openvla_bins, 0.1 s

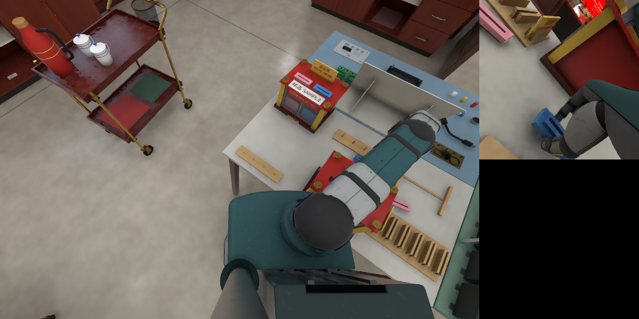R 580 20 954, -14 32 94, -64 69 -33, 17, tips 14 22 125, 15 64 126, 6 44 66. Base. Head 0 66. Camera 1716, 0 -41 -91

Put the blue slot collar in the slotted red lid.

128 128 128 128 128 128 7 128 128 128 128 128 128 128 128 128 128 128 128 128 128
